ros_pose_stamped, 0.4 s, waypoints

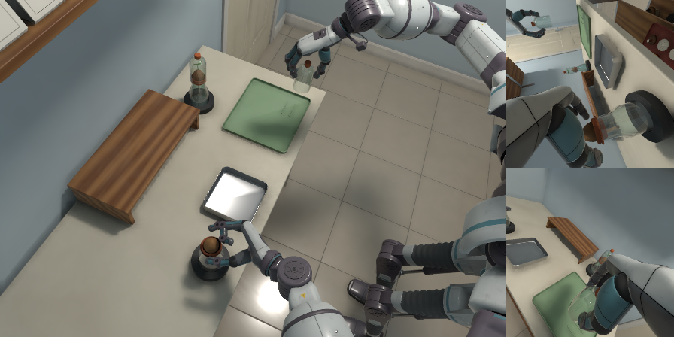R 662 -271 273, 0 0 -100, 92 39 0, 52, tips 22 21 153, 30 93 154, 6 93 155. L 669 340 154, 85 38 -38, -41 91 -1, 46, tips 21 -12 153, 22 -103 155, 8 -54 93. Base. Camera 492 675 1130, 16 -52 -84, -90 -43 9
right_pose: {position: {x: 0.6622, y: -0.2707, z: 0.2734}, orientation: {x: -0.551, y: -0.835, z: 0.000, w: 0.001}}
right_gripper: {position: 0.0515}
right_thumb: {thumb_x: 0.0222, thumb_y: 0.0211, thumb_z: 0.1531}
right_index: {index_x: 0.0297, index_y: 0.0929, index_z: 0.1545}
right_middle: {middle_x: 0.0065, middle_y: 0.0931, middle_z: 0.1545}
left_pose: {position: {x: 0.6691, y: 0.3402, z: 0.1541}, orientation: {x: -0.177, y: 0.810, z: 0.113, w: 0.547}}
left_gripper: {position: 0.0461}
left_thumb: {thumb_x: 0.0213, thumb_y: -0.0121, thumb_z: 0.1532}
left_index: {index_x: 0.0215, index_y: -0.1029, index_z: 0.1545}
left_middle: {middle_x: 0.0085, middle_y: -0.0543, middle_z: 0.0926}
base: {forward: 0.0000, left: 0.0000, turn_left: 0.000}

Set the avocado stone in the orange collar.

right_pose: {position: {x: 0.6645, y: -0.2183, z: 0.2726}, orientation: {x: -0.534, y: -0.845, z: -0.001, w: 0.000}}
right_gripper: {position: 0.0366}
right_thumb: {thumb_x: 0.0240, thumb_y: 0.0512, thumb_z: 0.1460}
right_index: {index_x: 0.0292, index_y: 0.0739, index_z: 0.1500}
right_middle: {middle_x: 0.0063, middle_y: 0.0822, middle_z: 0.1515}
left_pose: {position: {x: 0.6636, y: 0.3463, z: 0.2023}, orientation: {x: -0.177, y: 0.810, z: 0.113, w: 0.547}}
left_gripper: {position: 0.0462}
left_thumb: {thumb_x: 0.0220, thumb_y: -0.0122, thumb_z: 0.1531}
left_index: {index_x: 0.0217, index_y: -0.1030, index_z: 0.1545}
left_middle: {middle_x: 0.0085, middle_y: -0.0543, middle_z: 0.0927}
base: {forward: 0.0002, left: 0.0000, turn_left: 0.000}
